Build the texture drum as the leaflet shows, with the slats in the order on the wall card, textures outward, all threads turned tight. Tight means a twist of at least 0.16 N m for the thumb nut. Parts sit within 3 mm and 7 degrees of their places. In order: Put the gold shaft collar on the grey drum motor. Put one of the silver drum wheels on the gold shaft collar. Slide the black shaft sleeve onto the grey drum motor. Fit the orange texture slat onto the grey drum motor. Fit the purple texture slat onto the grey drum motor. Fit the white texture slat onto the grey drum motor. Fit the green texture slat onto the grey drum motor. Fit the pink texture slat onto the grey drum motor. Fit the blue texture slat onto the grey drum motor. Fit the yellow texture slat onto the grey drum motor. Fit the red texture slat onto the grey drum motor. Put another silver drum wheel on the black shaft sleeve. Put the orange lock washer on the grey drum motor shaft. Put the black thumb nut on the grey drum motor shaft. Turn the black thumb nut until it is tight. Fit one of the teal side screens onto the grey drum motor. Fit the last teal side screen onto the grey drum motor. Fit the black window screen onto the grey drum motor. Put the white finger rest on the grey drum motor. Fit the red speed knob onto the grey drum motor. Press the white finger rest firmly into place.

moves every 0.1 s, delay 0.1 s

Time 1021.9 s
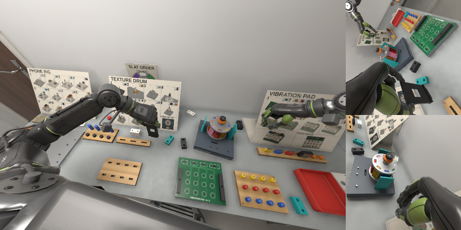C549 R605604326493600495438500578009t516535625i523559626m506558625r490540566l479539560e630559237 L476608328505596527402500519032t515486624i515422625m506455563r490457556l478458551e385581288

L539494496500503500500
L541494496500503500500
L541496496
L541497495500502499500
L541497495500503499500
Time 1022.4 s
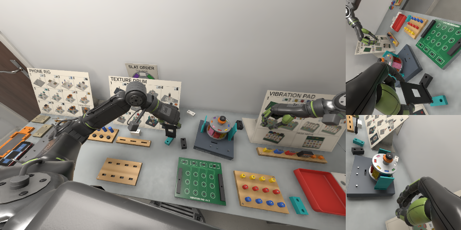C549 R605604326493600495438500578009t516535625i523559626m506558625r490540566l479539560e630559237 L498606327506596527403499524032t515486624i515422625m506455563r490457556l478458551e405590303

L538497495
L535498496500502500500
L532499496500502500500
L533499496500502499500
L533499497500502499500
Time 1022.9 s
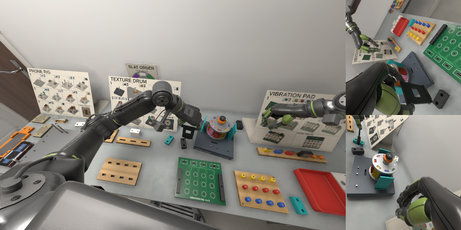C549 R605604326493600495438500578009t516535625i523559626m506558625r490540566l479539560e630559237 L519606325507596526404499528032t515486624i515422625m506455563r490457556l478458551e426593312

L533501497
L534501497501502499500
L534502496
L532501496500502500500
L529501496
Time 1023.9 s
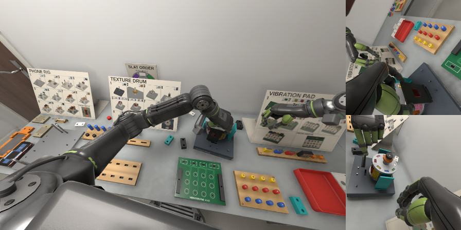C549 R605604326493600495438500578009t516535625i523559626m506558625r490540566l479539560e630558237 L549609323508596526405499533032t515486624i515422625m506455563r490457556l478458551e454592315

L509506501
L508507501
L508507500
L504504499
hold
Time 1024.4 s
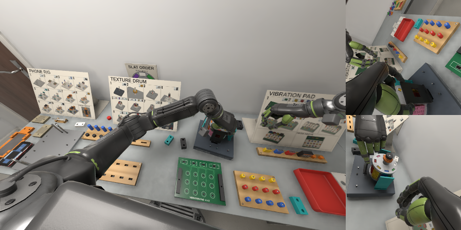C549 R605604326493600495438500578009t516535625i523559626m506558625r490540566l479539560e630558237 L554614323508596526406499533032t515486624i515422625m506455563r490457556l478458551e458593314

hold
hold
hold
hold
L500501500
L500502501
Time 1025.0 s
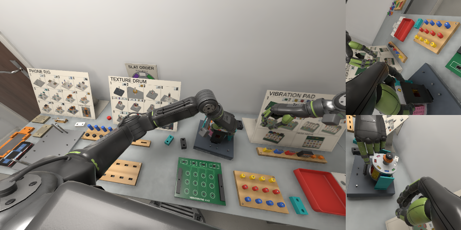C549 R605604326493600495438500578009t516535625i523559626m506558625r490540566l479539560e630558237 L554614324508596526405499533032t515486624i515422625m506455563r490457556l478458551e458593314

L500503501
L499502501
L499501500
hold
hold
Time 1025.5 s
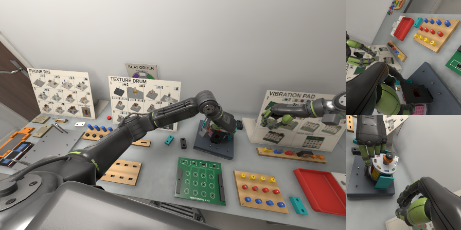C549 R605604326493600495438500578009t516535625i523559626m506558625r490540566l479539560e630558237 L554616324508596526406499533032t515486624i515422625m506455563r490457556l478458551e458594313

hold
L499500499
L499501499
L499502500
L499502500
L498502499
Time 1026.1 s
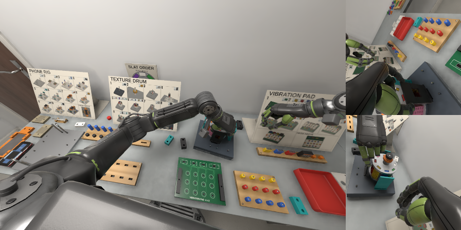C549 R605604326493600495438500578009t516535625i523559626m506558625r490540566l479539560e630558237 L555617324508596526405499533032t515486624i515422625m506455563r490457556l478458551e458594313

L498503499
L499503499
L499503499
L499503499
L499503500
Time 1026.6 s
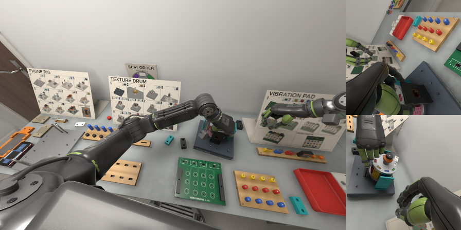C549 R605604326493600495438500578009t516535625i523559626m506558625r490540566l479539560e630558237 L555619324508596526405499533032t515486624i515422625m506455563r490457556l478458551e458595312

L499503500
L498503499
L498503499499500500500
hold
hold
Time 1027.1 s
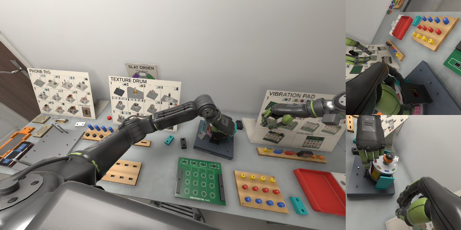C549 R605604326493600495438500578009t516535625i523559626m506558625r490540566l479539560e630559237 L555620325509596526405500533032t514486624i515423625m506455563r490457556l478458551e458596312

L499501499500500500500
L499500499t501488499i501511499
Lt500496500i500504500
Lt500501500i500499500
Lt500503500i500497500
Lt500505500i500495500
Lt501509500i500489500m500501505r500502504l501502502
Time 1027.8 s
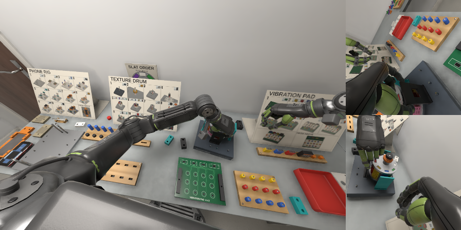C549 R605604326493600495438500578009t516535625i523559626m506558625r490540566l479539560e630559237 L555620324509596525405500533035t514488624i515421626m506455563r490457556l478458551e458596312

Lt501506500i500492500m500500506r500501503l500501503
Lm500500506r500502507l500502506
Lm500500506r500500504
Lm500501505r500500504l500500503
Lt500499500r500500502l501500502
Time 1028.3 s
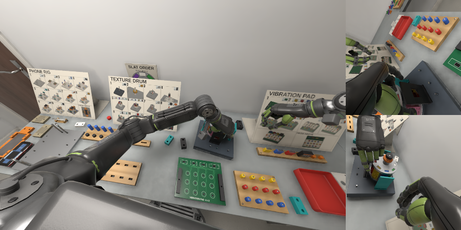C549 R605604326493600495438500578009t516535625i523559626m506558625r490540566l479539560e630558237 L554620324509596525405500533047t515496624i515411626m506456570r490459562l478461557e458596312

Lr500500502
hold
Lr500501501l500500501
hold
L499498499r500501501
L499495499
L499491499m500500501
L499490499
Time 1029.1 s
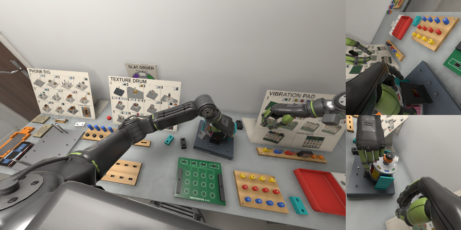C549 R605604326493600495438500578009t516535625i523559626m506558625r490540566l479539560e630558237 L554620324509596525405500533046t515495624i515411626m506457574r490460566l479461559e458595312

L498489498
L497487497
L495485497
L490486497
L485489499501500500500
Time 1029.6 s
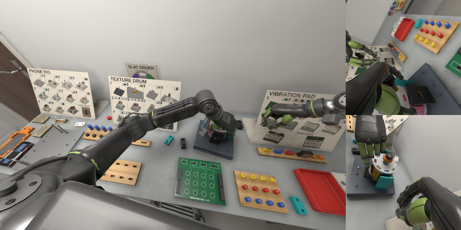C549 R605604326493600495438500578009t516535625i523559626m506558625r490540566l479539560e630558237 L554613323509596525405500533046t515495624i515411626m506457574r490460566l479461560e458593314

L478493501502499499500
L472498502503498499500
L464501503504498499500
L457503503504499499500t500503500i500498500
L455503503504499498500
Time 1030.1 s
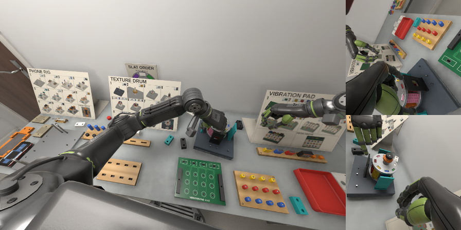C549 R605604326493600495438500578009t516535625i523559626m506558625r490540566l479539560e630558237 L541611325509595530405500530046t515495624i515411626m506457574r490460566l479461560e445594314

L455503504504498498500t500502500i500498500
L456503505505498499500e458505488
L457504505505498499500
L456504504504498499500
L455503504504498499500
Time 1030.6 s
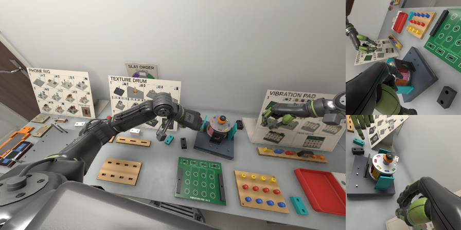C549 R605603326493600495438500578009t516535625i523559626m506558625r490540566l479539560e630558237 L517612327511591539404500527049t515497624i515409626m506457574r490460566l479461560e421596308

L455503505504498499500
L455504506504498499500
L457505507504498500500
L457506507504498500500
L458507507504498499500
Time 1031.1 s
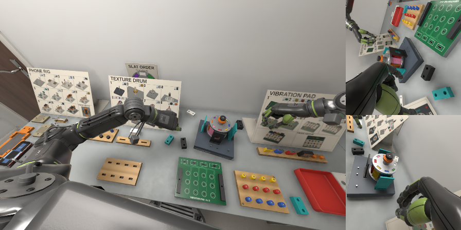C549 R605603326493600495438500578009t516535625i523559626m506558625r490540566l479539560e630558237 L493615331511588546403500524049t515497624i515409626m506457574r490460566l479461560e396590295

L458508507504498499500
L458508507504499499500
L457508508503498499500
L457509510503498500500
L457510512503498500500
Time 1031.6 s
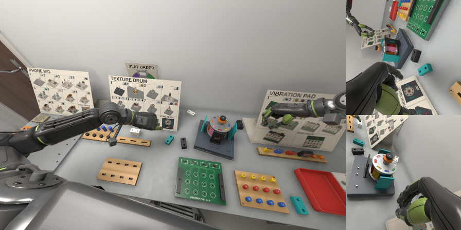C549 R605603326493600495438500578009t516535625i523559626m506558625r490540566l479539560e630558237 L471619335511584553402500521049t515497624i515409626m506457574r490460566l479461560e377574279

L459510511503498499500
L461509510503499499500
L466509509503499500500
L473508508502499500500
L480509505501499500500
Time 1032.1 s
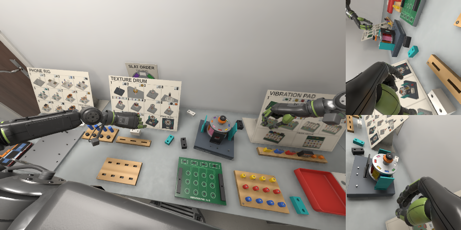C549 R605603326493600495438500578009t516535625i523559626m506558625r490540566l479539560e630558237 L449625342511581558402500518049t515497624i515409626m506457574r490460566l479461560e371557271

L486512503501499500500
L493514501
L497516499
L499516499
L499514500
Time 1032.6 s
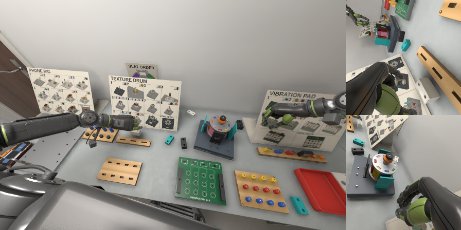C549 R605603326493600495438500578009t516535625i523559626m506558625r490540566l479539560e630558237 L442632344510580559401500516049t515497624i515409626m506457574r490460566l479461560e371557271

L500507499
hold
L500499499
hold
L500500499
L500503499
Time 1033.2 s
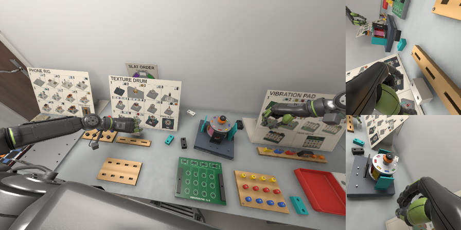C549 R605603326493600495438500578009t516535625i523559626m506558625r490540566l479539560e630558237 L442636344510580559401500516049t515497624i515409626m506457574r490460566l479461560e372561271

L499507499
L499509499501500500500
L499509499
L499508500
L499508500
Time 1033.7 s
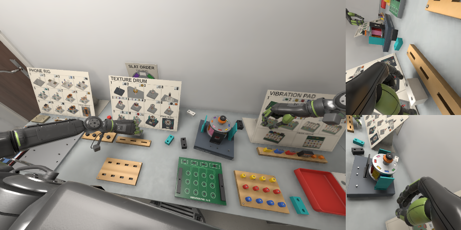C549 R605603326493600495438500578009t516535625i523559626m506558625r490540566l479539560e630558237 L442641344510580560401500516049t515497624i515409626m506457574r490460566l479461560e372563271

L500509499
L500509499
L500505499
hold
hold
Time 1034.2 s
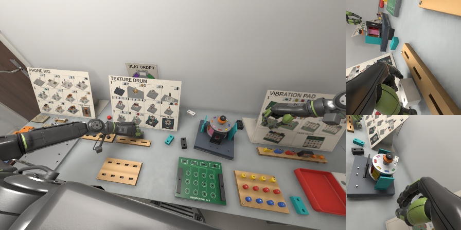C549 R605603326493600495438500578009t516535625i523559626m506558625r490540566l479539560e630558237 L442645344510580559401500516049t515497624i515409626m506457574r490460566l479461560e373567272

Lt500495500i500504500
hold
Li500504500
Lt500496500i500504500
Lt500496500i500504500
Lt500496500i500504500
Lt500496500i500504500
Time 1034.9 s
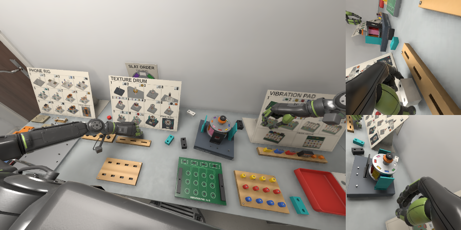C549 R605603326493600495438500578009t516535625i523559626m506558625r490540566l479539560e630558237 L442645344510580559401500516039t515491624i515416626m506457574r490460566l479461560e373567272

Lt500496500i500504500
Li500504500
Lt500499500i500502500
Lt501493499i501508499m500500498r500500499l500500499
Lt501487498i501514498m500500497r500500497l501500497
Lt501485498i501515498m500500497
Lt500483498i501517498m500500497r500500497l501499497
Lt501483498m500500497r500500497l501500498
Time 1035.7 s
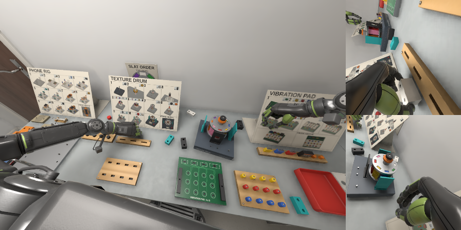C549 R605603326493600495438500578009t516535625i523559626m506558625r490540566l479539560e630558237 L442645344510580559401500516033t515487624i515421625m506457572r490460563l479461557e373567272

Lm500500497l500500498
Lm500500497r500500497l500500498
hold
L500496499t501483498m500500497r500499497l500499498
L499492498
L499490499m500500497r500499498l500499498
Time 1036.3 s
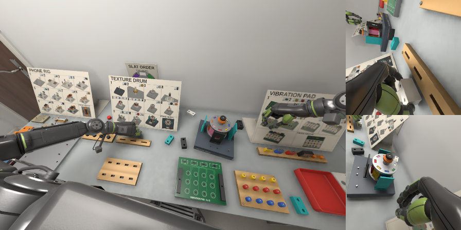C549 R605603326493600495438500578009t516535625i523559626m506558625r490540566l479539560e630558237 L442644344510580559401500516033t515486624i515421625m506457566r490460558l479460553e373567272

L500490499
L500490500
L500491499m500499499r500499499l500499499
hold
hold
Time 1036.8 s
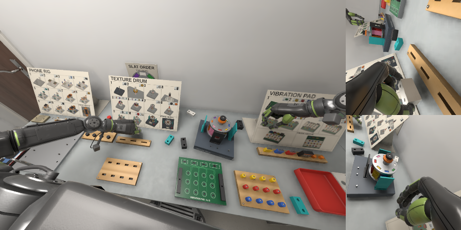C549 R605603326493600495438500578009t516535625i523559626m506558625r490540566l479539560e630558237 L442639344510580559401500516033t515486624i515421626m506456563r490458556l478458551e372563271

Lt500483498m500499500r500498499
hold
L500498499
L504492498
L509485497
L512481496
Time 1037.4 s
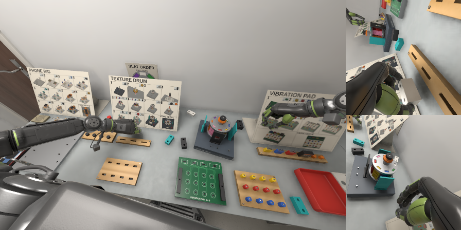C549 R605603326493600495438500578009t516535625i523559626m506558625r490540566l479539560e630558237 L443638344510580559401500516033t514486624i515421626m506455563r490457555l478458551e372562271

L515480495
L519482494500501500500
L522486493
L528491490500501500500
L533493488500502500500
